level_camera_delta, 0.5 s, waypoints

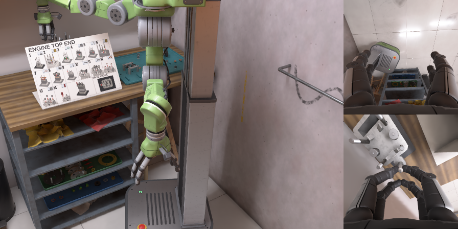R -639 768 1917, 1 100 0, -1 0 -100, 4, tips 18 -10 146, 18 10 146, -18 6 145, -18 -4 145. L -34 857 972, 0 100 0, -89 0 -46, 126, tips 18 74 147, 18 -74 147, -18 -74 147, -18 74 147. Base. Camera 1782, 1 54 84, 100 -2 0

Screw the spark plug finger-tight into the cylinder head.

R504499512500578501496t500514493i500477488m500480489r500520488 L500500500 B500501500
